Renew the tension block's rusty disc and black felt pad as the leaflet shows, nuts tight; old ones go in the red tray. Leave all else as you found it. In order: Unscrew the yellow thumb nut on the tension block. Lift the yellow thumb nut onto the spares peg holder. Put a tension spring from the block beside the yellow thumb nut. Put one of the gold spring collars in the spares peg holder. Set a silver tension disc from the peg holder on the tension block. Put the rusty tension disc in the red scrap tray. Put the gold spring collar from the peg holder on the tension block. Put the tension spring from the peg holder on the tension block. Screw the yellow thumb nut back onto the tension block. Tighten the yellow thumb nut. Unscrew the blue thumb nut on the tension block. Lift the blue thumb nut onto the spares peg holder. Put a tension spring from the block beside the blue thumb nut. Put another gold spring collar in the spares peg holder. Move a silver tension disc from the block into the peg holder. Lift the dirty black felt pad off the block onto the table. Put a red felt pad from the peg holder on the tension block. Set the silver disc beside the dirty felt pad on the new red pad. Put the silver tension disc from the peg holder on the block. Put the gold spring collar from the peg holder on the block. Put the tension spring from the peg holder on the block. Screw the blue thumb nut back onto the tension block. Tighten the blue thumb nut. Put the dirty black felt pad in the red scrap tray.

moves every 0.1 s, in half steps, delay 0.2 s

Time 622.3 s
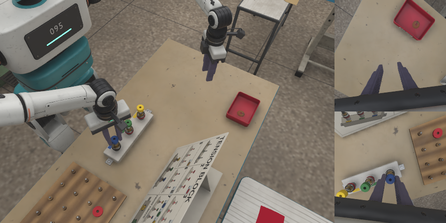C556 R460710361500600500420500439027e404612322 L545700432500600501521501402044e507626496

R502500498500398500500e500516492
R502500498500398500500e499514494
R502498498500398500500
R502498498500398500500
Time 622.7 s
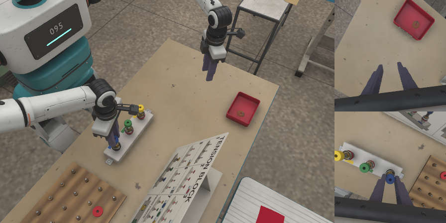C556 R460710361500600500486500401027e403616320 L545700432501600501521500402044e507626496

R502498498500398500500
R502498500500400500500
R502498500500400500500e500508498
R502500500500398500500e500506498
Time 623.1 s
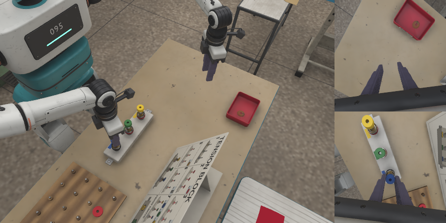C556 R461710361500600500559500419027e402620319 L545700432500600501521501402044e507626497

R502500500500398500500e500508498
R502500500500398500500e500510498
R502500500500398500500e499510496
R500498500500398500500e499510496
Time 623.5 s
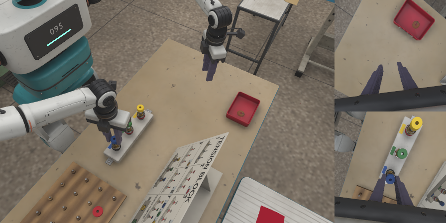C556 R461710361500600500599500484027e402622318 L545700432501600501521501402044e507626497

R500498500500398500500e498508498
R500498502500398500500e498508498
R500498502500400500500e498508498
R500498502500398500500e500508498
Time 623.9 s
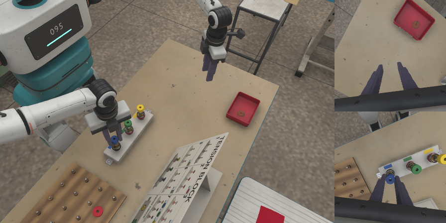C556 R461710361500600500582500558027e402624317 L545700432500600501521501402044e507626497

R500498500500398500500e498508498
R500498500500400500500e498508498
R500498500500410500500e498508498
R498498500500422500500e498504498
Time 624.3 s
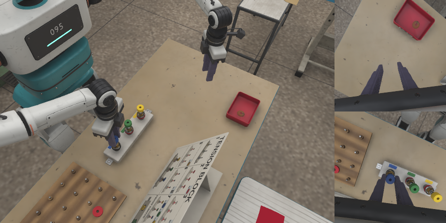C556 R460710362500600500518500598027e402626317 L545700432500600501521501402044e507626497

R498500500500440500500
R498500500500458500500
R498500500500478500500
hold
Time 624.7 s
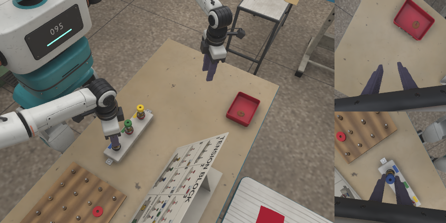C556 R460710362500600500465500594027e402628316 L545700432500600501521501402044e507626497

hold
R498500500500502500514
R498500500500502500510
hold
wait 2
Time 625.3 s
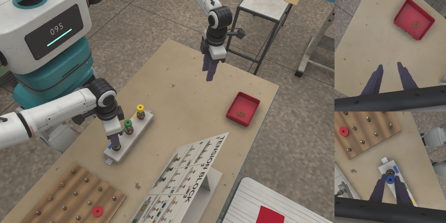C556 R460710362500600500460500592027e402628316 L545700432500600501521501402044e507626496

hold
R502500500500502500500
R500500500500514500500
R500500500500532500500
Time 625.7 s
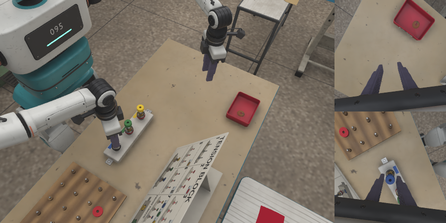C556 R460710362500600500460500592037e402628316 L545700432500600501521501402044e507626496

R500500500500552500500
R500500500500570500500
R500500500500586500500e502488502
R500500500500596500500e502486502
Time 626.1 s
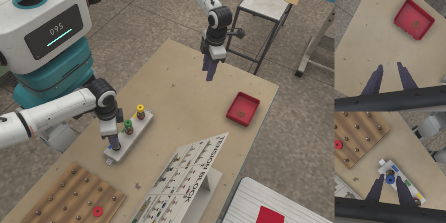C556 R460710362500600500490500599037e402628316 L545700432501600501521501402044e507626496

R502498500500600500500e500490502
R500500500500600500500e500492502
R500500500500602500500e500492502
R500500500500602500500e500490502
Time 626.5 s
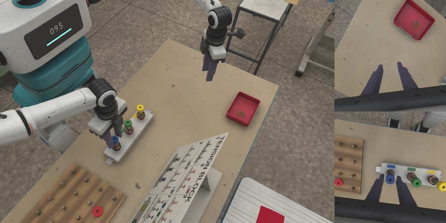C556 R461710362500600500559500581037e402625317 L545700432500600501521501402044e507626496

R500500500500602500500e500490502
R500500500500602500500e500490502
R500500500500600498500e500490502
R500500500500600498500e500490502
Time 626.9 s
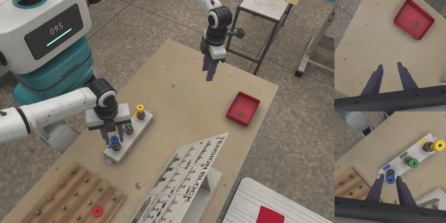C556 R461710361500600500599500516037e402623318 L545700432501600501521501402044e507626497

R500500500500602500500e501490504
R500500502500602500500e503490507
R500500502500602500500e501488504
R500500500500600500500e501486504
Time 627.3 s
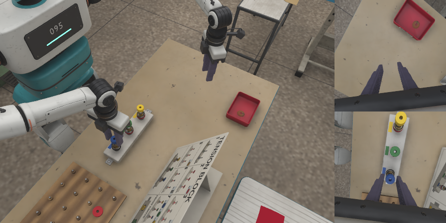C556 R461710361500600500582500443037e402621318 L545700432500600501521501402044e507626496

R500500498500600500500e499486504
R500500498500602500500e499486504
R500500500500602500500e501486506
R500500502500602500500
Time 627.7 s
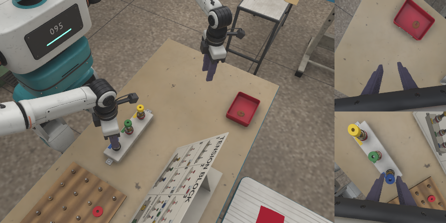C556 R461710360500600500519500402037e403618319 L545700432500600501521501402044e507626496

R500500502500602500500
R500500500500600500500
R500500500498600500500
R500498500498602500500e504478511
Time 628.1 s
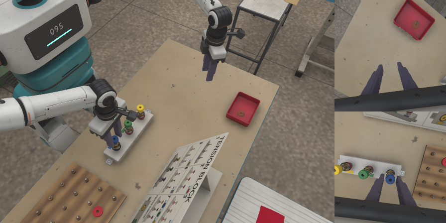C556 R460710361500600500444500417037e403615321 L545700432500600501521501402044e507626497

R500500500500602500500e501476513
R500500500500600500500
R500500500500600500500
R500500498500600500500
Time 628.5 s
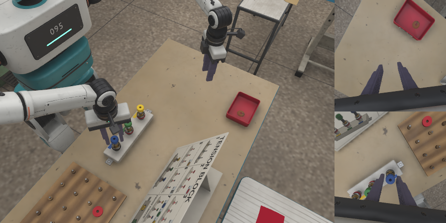C556 R460710361500600500402500480037e404611323 L545700432500600501521501402044e507626496

R498500500500592500500
R500500500500578500500
R500500500500558500500
R502500500500540500500
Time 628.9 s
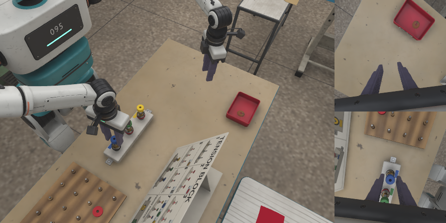C556 R460710361500600500413500549037e404607325 L545700432501600501521501402044e507626496

R500498500500522500500
hold
hold
R500502500500498500478
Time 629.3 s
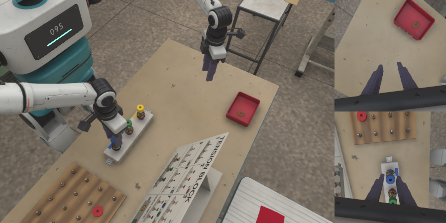C556 R460709361500600500429500570037e404606327 L545700432501600501521501402044e507626496

hold
R500500500500500500500
hold
hold
hold
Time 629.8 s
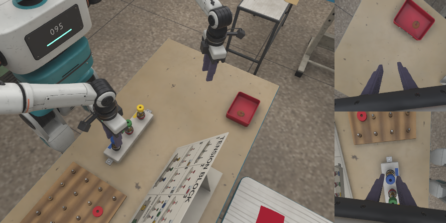C556 R460710361500600500429500570028e404606327 L545700432500600501521501402044e507626496

R500500500500498500500
R500500500500484500500
R500500500500468500500
R500500500500448500500
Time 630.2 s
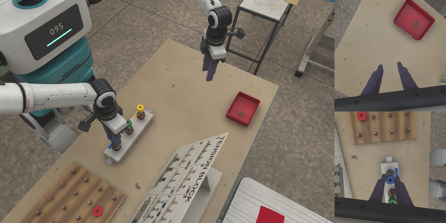C556 R460710361500600500427500569027e404606327 L545700432500600501521501402044e507626497

R500500500500430500500
R500500500500416500500e498512491
R500500500500404500500e498514489
R500500500500400500500e499518487
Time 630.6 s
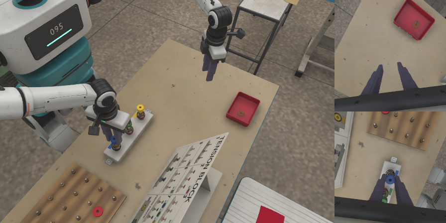C556 R460710361500600500405500530027e404608325 L545700432500600501521501402044e507626497

R500500500500398500500e498518489
R500500500500398500500
R500500500500398500500
R500500500500398500500
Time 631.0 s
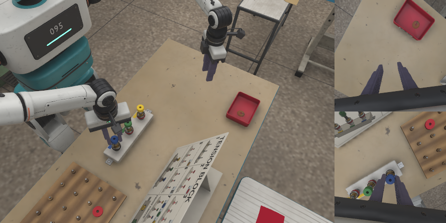C556 R460710361500600500410500456027e404612323 L545700432500600501521501402044e507626496

R500500500500400500500
R500500500500400500500
R500500500500398500500e499510496
R500500500500398500500e499508496
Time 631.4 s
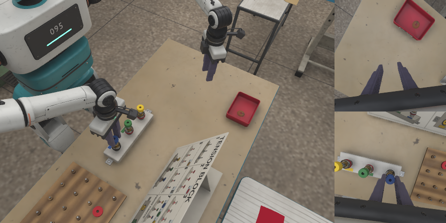C556 R460710361500600500467500406027e403616320 L545700432500600501521501402044e507626497

R500500500500398500500e499512496
R498500500500398500500e499512496
R498500500500398500500
R498500500500400500500
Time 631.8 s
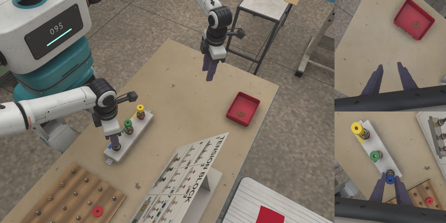C556 R461710361500600500543500410027e403619319 L545700432500600501521501402044e507626497

R500500500500400500500
R500500500500398500500
R500500500500398500500e500506498
R500500498500398500500
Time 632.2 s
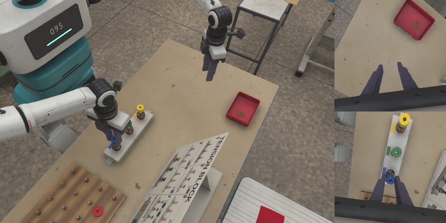C556 R461709361500600500594500465027e402622318 L545700432501600501521501402044e507626497

R500500498500398500500
R500498498500398500500
R500498498500398500500
R500498498500400500500e500504500
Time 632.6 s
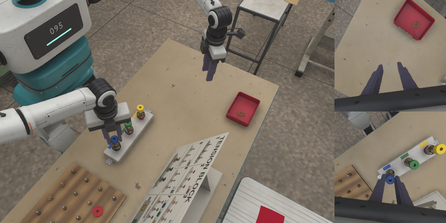C556 R461709362500600500591500541027e402624317 L545700432501600501521500402044e507626496

R500498500500400500500e500502500
R500498500500398500500e500504500
R500498500500400500500
R500498500500410500500
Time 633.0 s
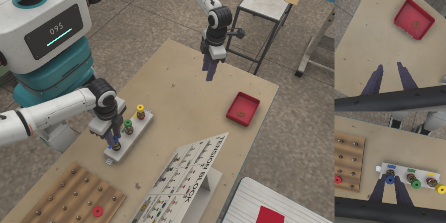C556 R460709362500600500537500593027e402626317 L545700432500600501521501402044e507626497

R500498500500422500500
R500498500500440500500
R500498500500458500500
R500498500500478500500
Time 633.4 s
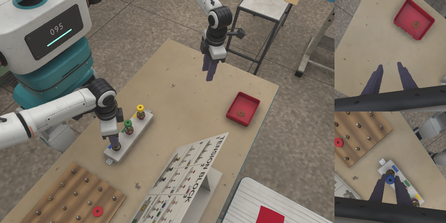C556 R460709362500600500473500596027e402628316 L545700432500600501521501402044e507626497

hold
hold
R500498500500500500514
R500498500500500500510
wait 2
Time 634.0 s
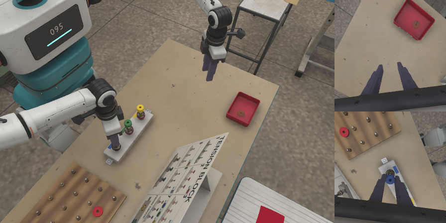C556 R460709362500600500460500592027e402629316 L545700432500600501521501402044e507626496

hold
R500500500
R500500500500502500500
R500500500500514500500
R500500502500532500500e502492502
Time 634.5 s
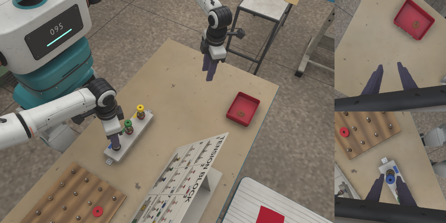C556 R460709361500600500460500592037e401628316 L545700432501600501521501402044e507626496

R500502502500552500500e502490502
R500502500500570500500e502492502
R500500500500586500500
R500500500500596500500
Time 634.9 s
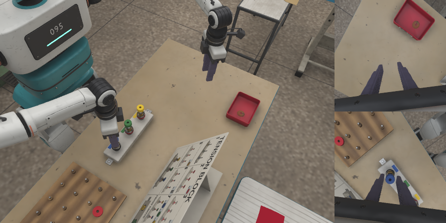C556 R460709362500600500483500598037e402627316 L545700432501600501521501402044e507626496

R500500500500600500500
R500500500500602500500e500488502
R500500498500602500500e500486502
R500500498500600500500e500490502
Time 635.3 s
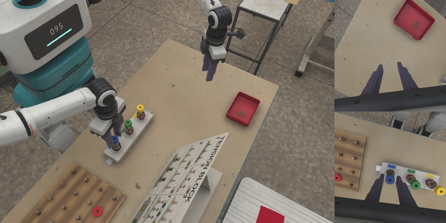C556 R460709362500600500551500586037e402626317 L545700432500600501521501402044e507626496

R500500500500600500500e500490502
R500500500500602500500e500490502
R500498500500602500500e500490502
R500500502500602500500e499490504
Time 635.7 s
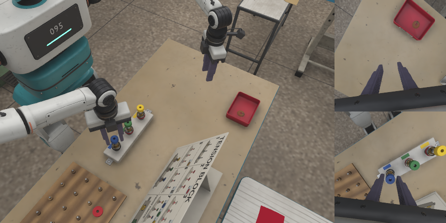C556 R461709361500600500596500526037e402623317 L545700432500600501521501402044e507626496

R500500502500602500500e499488504
R500500500500600500500e499488504
R500498498500600500500e499486504
R500500500500602500500
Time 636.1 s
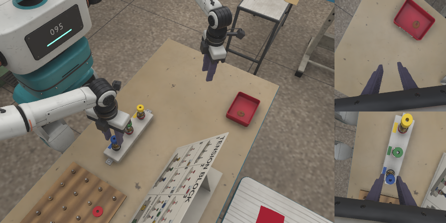C556 R461709361500600500587500451037e402621318 L545700432500600501521501402044e507626497

R502500500500602500500
R500500500500602500500
R500500500498600500500
R500500500498600500500e503480507
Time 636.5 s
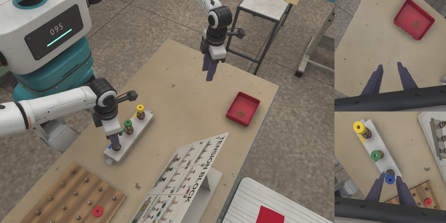C556 R461709361500600500528500404037e403619319 L545700432501600501521501402044e507626497

R500500500500602500500e500480508
R500500500500602500500e500482508
R500500500500602500500e500484508
R500498500500600500500e502482509
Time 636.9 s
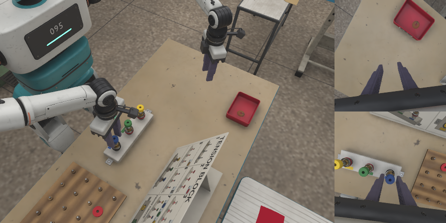C556 R460709361500600500453500412037e403615321 L545700432501600501521500402044e507626496

R498502500500600500500
R500500500498602500500
R500500500500602500500
R500500500500600500500
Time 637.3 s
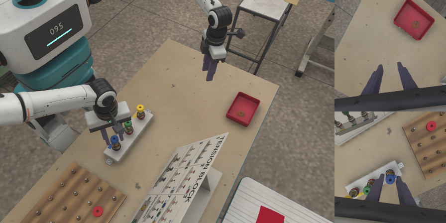C556 R460709361500600500405500470037e403611323 L545700432501600501521500402044e507626496

R500500500500590500500
R502500500500578500500
R500500500500560500500e503482513
R498500500500540500500
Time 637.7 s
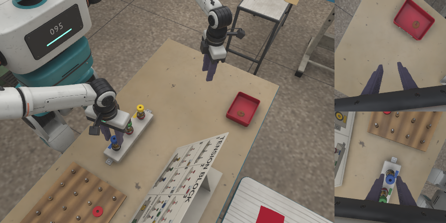C556 R460709361500600500410500543037e404608325 L545700432501600501521501402044e507626496

R500500500500520500500
R500500500
hold
R500500500500500500478
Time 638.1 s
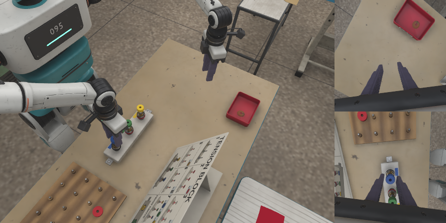C556 R460709361500600500428500570037e404605327 L545700432501600501521501402044e507626497

hold
hold
hold
hold
hold
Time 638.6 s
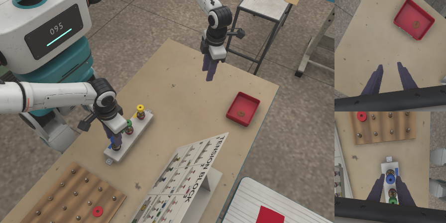C556 R460709361500600500429500570027e404605327 L545700432500600501521501402044e507626497

R500500498500498500500
R500500498500484500500
R500500498500468500500
R500500498500448500500
R500500498500430500500
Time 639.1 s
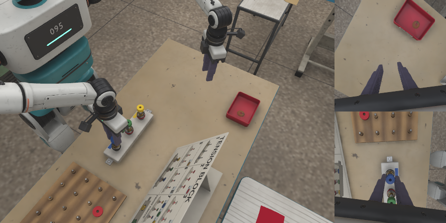C556 R460709361500600500423500564027e404605327 L545700432501600501521501402044e507626497

R502500498500414500500
R502500498500404500500
R502500498500400500500
R500500498500398500500
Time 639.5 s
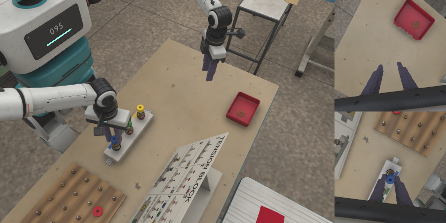C556 R460709361500600500401500512027e404609324 L545700432501600501521500402044e507626497

R500500498500398500500e498514491
R500500498500398500500e499512494
R500500498500398500500e497514493
R500500498500398500500
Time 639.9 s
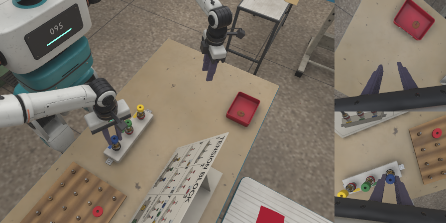C556 R460709361500600500420500440027e403613322 L545700432501600501521500402044e507626497

R500500500500398500500
R500500500500398500500
R500500500500398500500
R500500500500400500500e499510496
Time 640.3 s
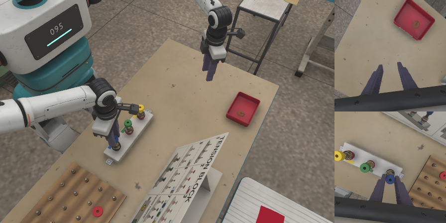C556 R460709361500600500486500401027e403617320 L545700432500600501521501402044e507626497

R500500500500400500500e501506496
R500500500500398500500e499510496
R500500500500398500500e499512496
R500500500500398500500e499514496
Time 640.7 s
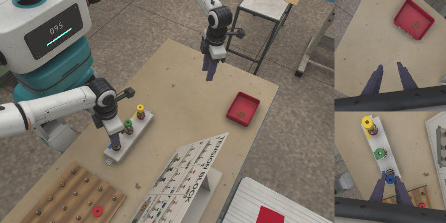C556 R461709361500600500559500419027e402619319 L545700432501600501521500402044e507626496

R500500500500398500500e499512496
R500500498500398500500e500510498
R500500498500398500500
R500500498500398500500
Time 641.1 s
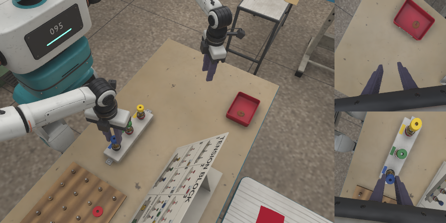C556 R461709361500600500599500484027e402622318 L545700432500600501521501402044e507626496

R500500500500398500500
R500498500500400500500
R500498500500400500500e500504500
R500498500500398500500e500502500
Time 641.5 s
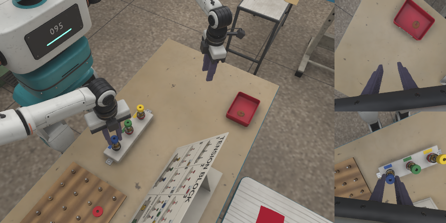C556 R461709362500600500582500558027e402625317 L545700432500600501521501402044e507626497

R500498500500398500500e500506498
R500498500500400500500e500506498
R500500500500410500500
R500500500500422500500
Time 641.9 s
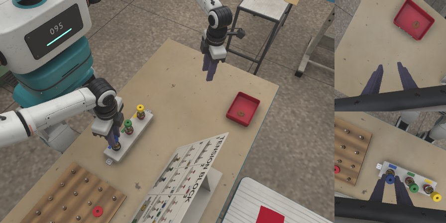C556 R460709362500600500518500598027e402626317 L546700432501600501521500402044e507626497

R500498500500440500500
R500498500500458500500
R500498500500478500500
hold
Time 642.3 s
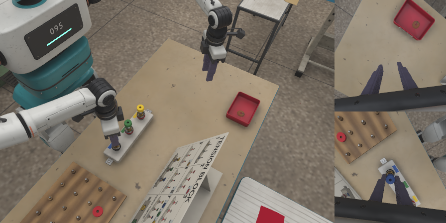C556 R460709362500600500466500594027e402628316 L545700432500600501521501402044e507626496

hold
R500498500500500500515
R500498500500500500511
hold
hold
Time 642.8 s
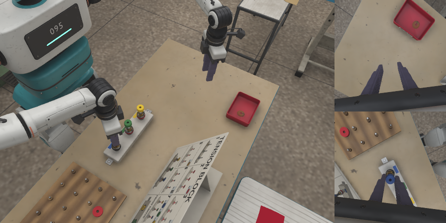C556 R460709362500600500460500592027e402628316 L545700432500600501521501402044e507626496

R500500500500502500500
R500502500500516500500
R500502500500532500500
R500500502500552500500
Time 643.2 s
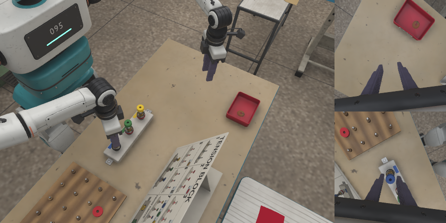C556 R460709362500600500462500592038e402628316 L545700432501600501521501402044e507626496

R500500502500570500500e502488502
R498500500500584500500e501486504
R498500500500596500500e500490502
R500500500500600500500e502494502
